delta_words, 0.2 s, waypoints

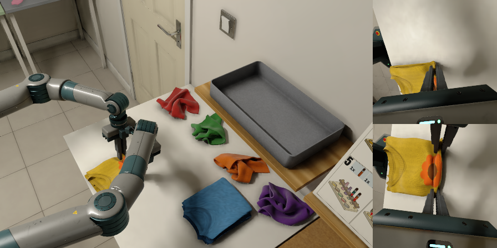R -182 1096 754, -17 98 -4, 76 16 63, 7. L -270 1094 852, -5 98 -18, 76 15 64, 8. Base. Camera 1115, 0 73 69, 100 0 0

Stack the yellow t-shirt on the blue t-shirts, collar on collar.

R left 1 up 3 near 2 tipaway 0 close 3 L left 1 up 3 tipaway 0 close 3 B500500500
